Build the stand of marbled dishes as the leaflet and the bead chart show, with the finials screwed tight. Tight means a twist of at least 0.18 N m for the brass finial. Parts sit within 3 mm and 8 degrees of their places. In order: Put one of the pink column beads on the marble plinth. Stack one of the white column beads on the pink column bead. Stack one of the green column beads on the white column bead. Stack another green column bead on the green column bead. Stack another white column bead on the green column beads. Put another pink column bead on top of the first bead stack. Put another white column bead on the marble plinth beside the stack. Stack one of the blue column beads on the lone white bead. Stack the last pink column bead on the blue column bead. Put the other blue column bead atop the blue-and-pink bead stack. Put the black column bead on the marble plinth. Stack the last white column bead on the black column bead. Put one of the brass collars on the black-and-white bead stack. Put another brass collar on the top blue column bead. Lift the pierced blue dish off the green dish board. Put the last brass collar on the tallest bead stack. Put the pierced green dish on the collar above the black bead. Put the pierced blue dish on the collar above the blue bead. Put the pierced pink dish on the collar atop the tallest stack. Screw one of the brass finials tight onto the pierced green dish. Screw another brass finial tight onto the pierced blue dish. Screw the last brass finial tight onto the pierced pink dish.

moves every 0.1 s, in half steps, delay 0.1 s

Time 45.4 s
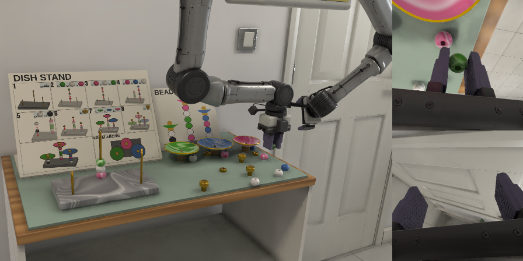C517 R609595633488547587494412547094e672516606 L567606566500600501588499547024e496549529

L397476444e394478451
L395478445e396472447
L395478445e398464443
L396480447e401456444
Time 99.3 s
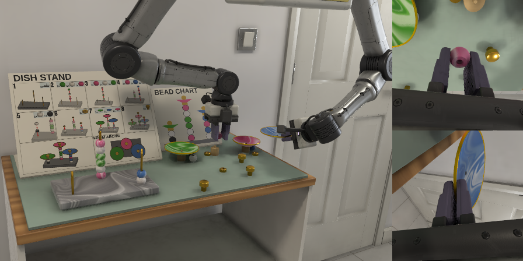C517 R579600577458544580479410539004e655537585 L524596556500600501596499528022e452533526

R393498473 L438476431498532501500
R392498471 L427484421498534501500
R392498471e414530469 L421486412500534500500
R395498472e413526470 L422484410500532500500
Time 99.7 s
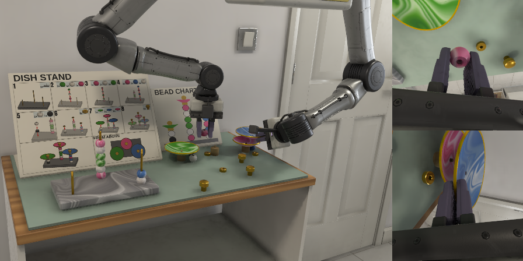C517 R557600571458544580480410539004e640545578 L510591541500600501600500505022e438522517

R396496473e412520468 L423484411500532500500
R398496469e413516463 L423486411500532500500
R408504473e416510463 L423486411500532500500
R424514477e428506467 L420484411498534501500
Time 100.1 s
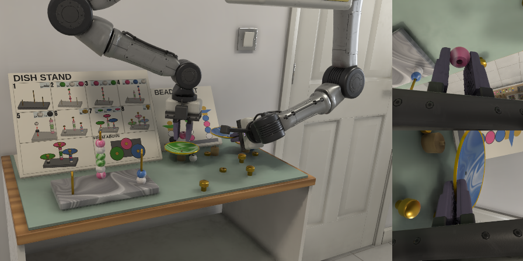C517 R535599565458544580480410539004e621549571 L494588522500600501598500482022e427505502

R457522484e450502477 L422484414497534499500
R483524492 L423484419499532498500
R498516501 L428486423500530500500
R501506502 L434488425501526502500
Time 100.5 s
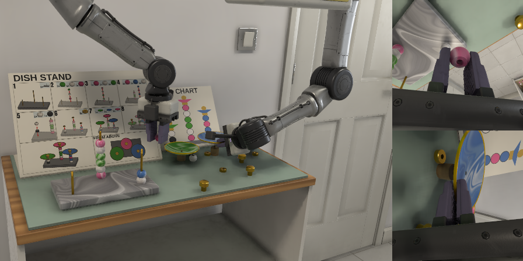C517 R527604562458544579479410539004e610550566 L478585504501600500591499459022e421485487

L453490444500520500500
L470492464500512500500
L486496485500506500500
hold
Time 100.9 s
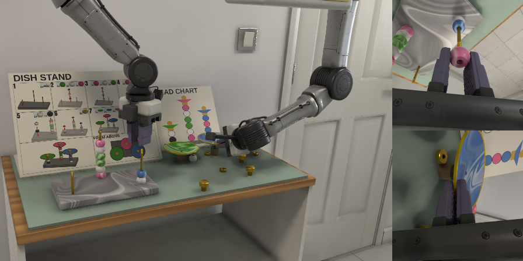C517 R527604563458544579479410539004e610550566 L469583494501600500585500448022e421473478

hold
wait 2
R500506500501500502500 L500510500
R500514500500500504500 L502522499
R500516500 L502530499
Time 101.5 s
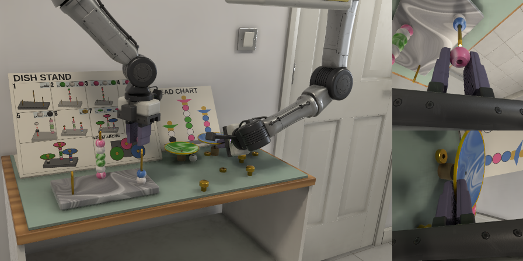C517 R527604563458544579480410539004e610550566 L469583494501600500585499447022e421473478

R500514500 L502532499
R499512498 L500532500
R502512499 L500532500
L500532500
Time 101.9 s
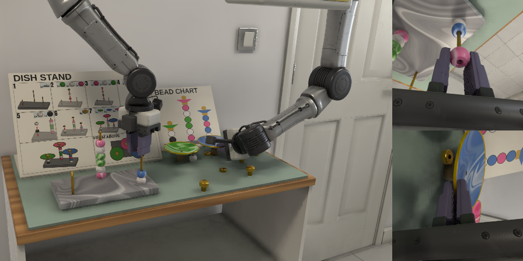C517 R527607562457543580481410539004e608550565 L469590494501600500585499447022e421479481

L500532500
R500500500 L502532499
L502532499
L500528500
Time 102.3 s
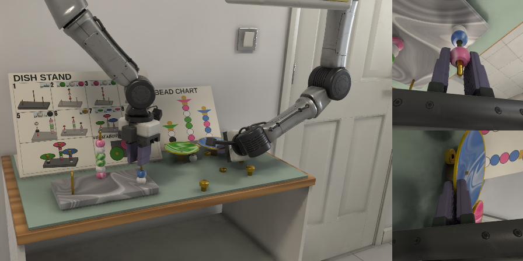C517 R527608562457543579481410539004e608550565 L469597494501600500585499447022e422484484

L500522500
L500514500
hold
hold
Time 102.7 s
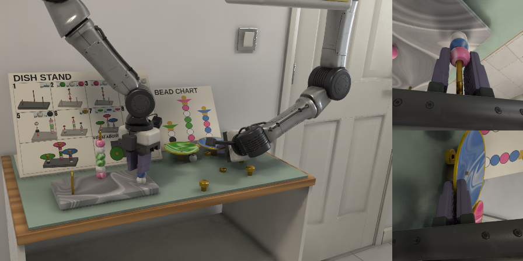C517 R527608562457543579481410539004e608550565 L469602494501600500585499447022e423489486

hold
R500500500500500500522
hold
hold
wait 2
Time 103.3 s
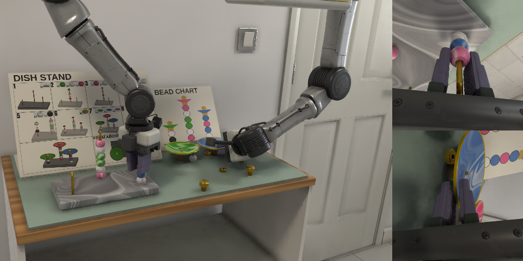C517 R527608562457543579481410539014e608550565 L469602494501600500585499447022e423489486

hold
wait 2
R502498496
R508492486
R517478478
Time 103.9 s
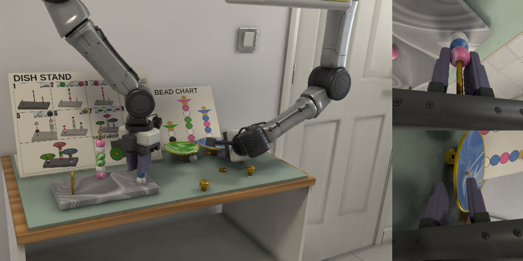C517 R527608562457543579481410539026e608550564 L469602494501600500585499447022e423489486

R526460474499498498500
R543450490498494497488
R562446516498488497500e584496551
R578466538497486495500e593490569
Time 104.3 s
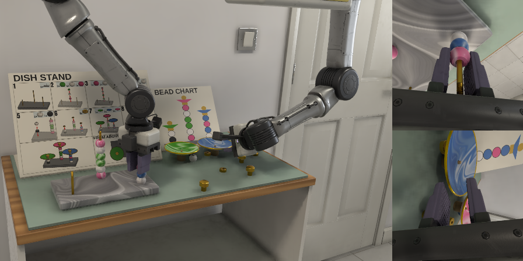C517 R533601558456545578479411540026e616550565 L469602493501600500585499447022e423489486

R586500547495486496500e589482570
R586526543496488498500e578478560
R579534540496488498500
R565528532498490497500
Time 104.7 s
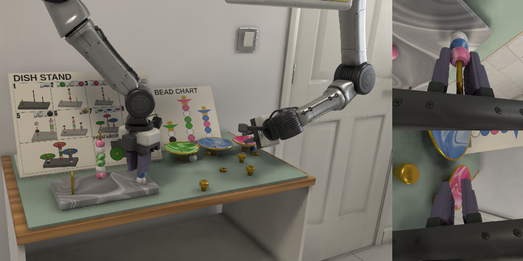C517 R550599566450548572473413540014e634546578 L469602494501600500585499447022e423489486

R544518522499494498500
R522512510
R508506505
hold
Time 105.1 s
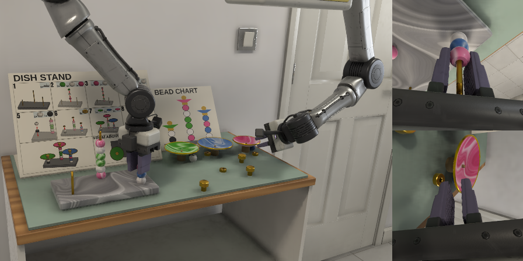C517 R560604571447550569470413540014e642543584 L469602494501600500585499447022e423489486

hold
hold
R495504503
R492508510
R484512520500498500500
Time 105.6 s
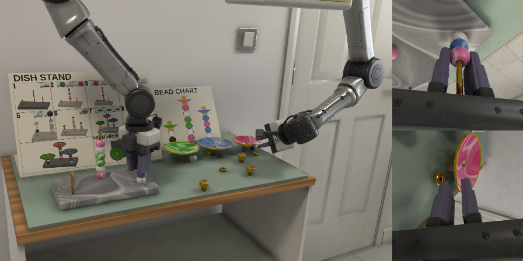C517 R559604571448550569470413540014e642543584 L469602494501600500585499447022e423489486

R481516526
R482516523
R488512515
R494506506
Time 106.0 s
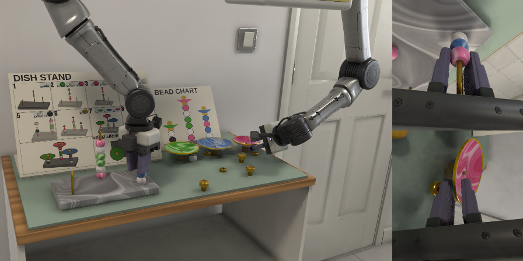C517 R556607576447550569470413539014e639544586 L469602494501600500585499447022e423489486

hold
hold
R500498500500500500486 L500500500500500500518
hold
hold
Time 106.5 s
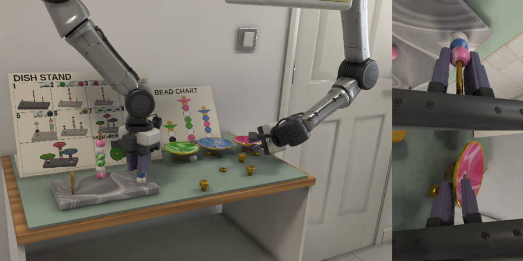C517 R555608577447550569470413539014e638544586 L469602494501600500585499447022e423489486

hold
hold
hold
hold
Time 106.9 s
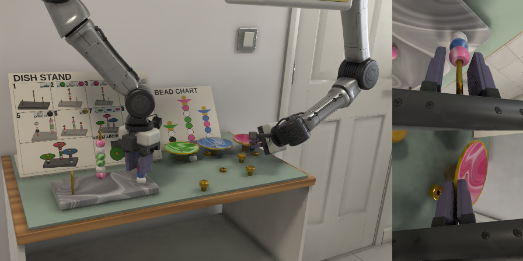C517 R555608577447550569469413540004e639544586 L469602494501600500585499447037e423489486

hold
L500498500
R499490503 L500486500
R504480502500502500500 L498470501
R531482504500504500500e525488510 L498444501
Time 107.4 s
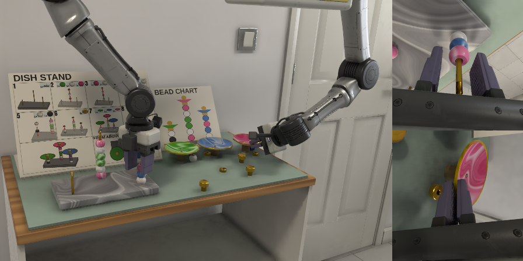C517 R555607577447550568469413540004e639544586 L469601494501600500585499447040e422488486

R564490505500508500500e542482511 L501424502500500500504
R594498510500510500500e557474509 L512418511
R603502513500512500500e563470506 L525430529
R608506515500512500500e560468505 L548466555
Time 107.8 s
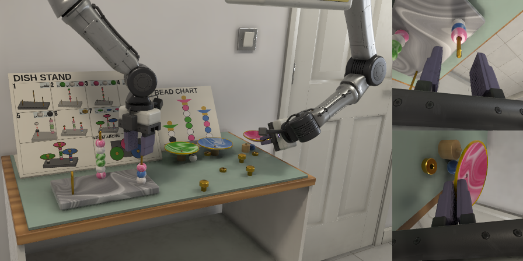C517 R567605578450550571471414541004e647540588 L469586494500600500585499447040e421476480

R607508516500514500500e555468505 L566500572500500500504
R601506514502512499500 L577520581500500500497
R587504511502510499500 L579522580
R563502506500508500500 L579522580
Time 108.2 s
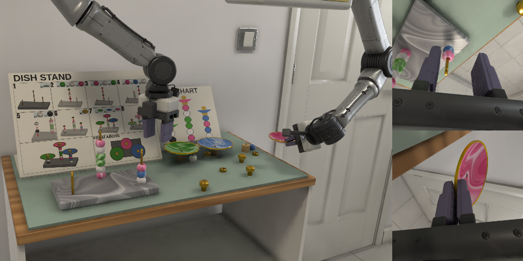C517 R588606581457550575475414544004e659534589 L482584508500600500585499447044e421486488

R538500504 L577520581
R518500503500502500500 L573520582
L573520582e540582586
L573520579e545576587
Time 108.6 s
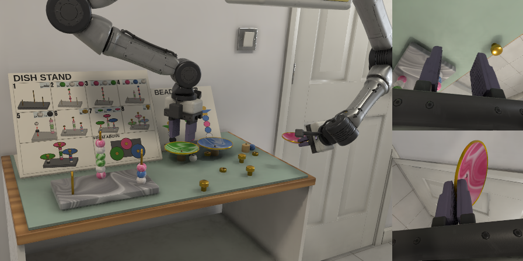C517 R598606582460550576477414544004e664530589 L497588524500600500585499447041e427506503

L573520579e552570583
L575520578e559564579
L573520579e562556577
L572522580e564550576
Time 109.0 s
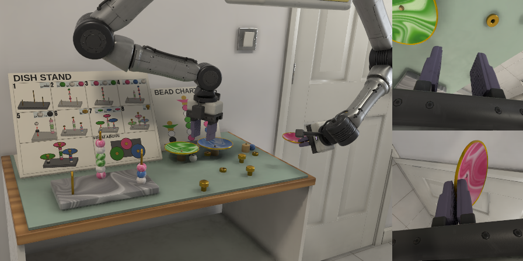C517 R598606582460550577477414544004e664530589 L513592541500600500585499447041e438521521

L572522580e567544573
L574520584e571538571
L574518584500502500500e574532569
L575518583e577528567
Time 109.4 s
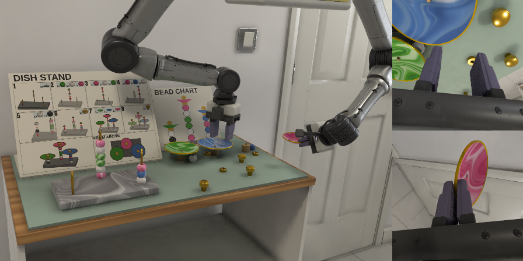C517 R598606582460550577477414544004e664530589 L528597558500600499585500447041e452531537

L577518581e580522563
L575520583e583518561
L573520582e581512558
L567520576e577508551
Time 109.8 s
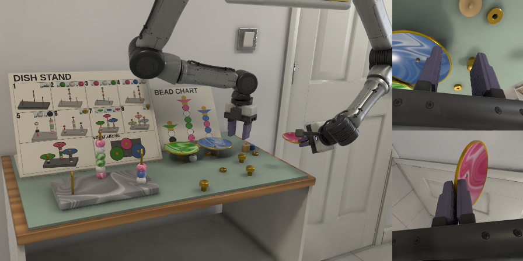C517 R598606582460550577477414544004e664530589 L544601575500600499585499447041e469536550

L559516567e570502544
L542512549
L526508531
L511506514
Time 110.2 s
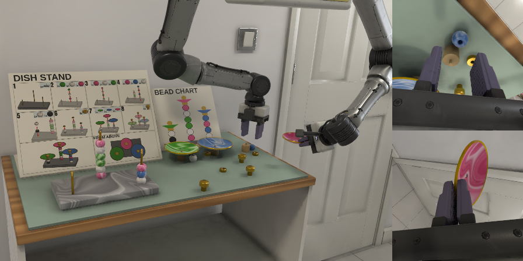C517 R598606582460550577477414544004e664530589 L556605589500600499585500447041e483537559

hold
hold
hold
L499510498
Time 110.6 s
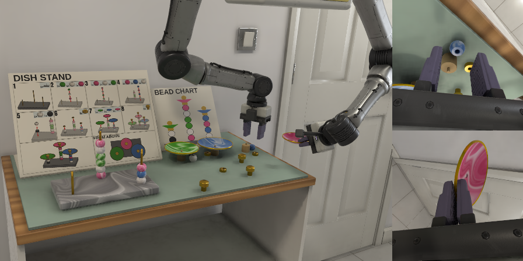C517 R598606582460550577477414545004e664530589 L557605591500600499585499447041e485537560

L501520497
L500538496
L500550496502500499500
L501544497
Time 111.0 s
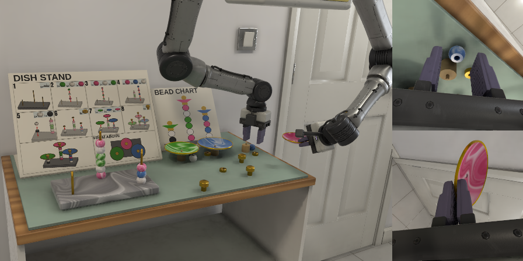C517 R598606582460550577477414544004e664530589 L557611591500600500585499447041e487538559

L502530499
hold
hold
L500500500
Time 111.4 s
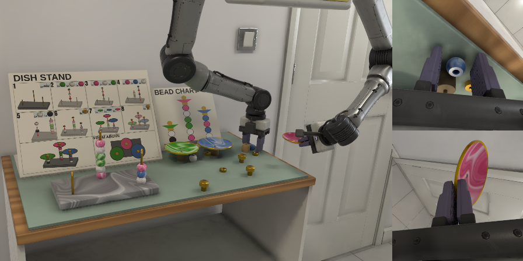C517 R598606582460550577477414545004e664530589 L558616590501600500585500447041e489539558

L498500501500500500460
L500500500
hold
hold
hold
